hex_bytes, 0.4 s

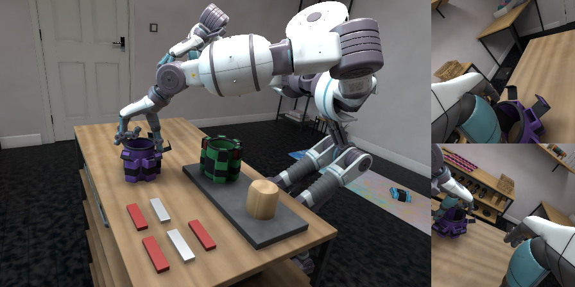R -110 204 1059, 0 100 0, -94 0 -33, 119, tips 21 -13 152, 30 130 154, 6 130 155. L -204 360 794, 0 100 0, 98 0 -18, 82, tips 21 11 153, 21 -128 153, 9 -54 92. Camera 463, 4 39 92, 100 -10 0

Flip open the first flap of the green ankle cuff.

8008008008008008000008008008008008008008008008007F980E779800800800501800800800800800800800800800
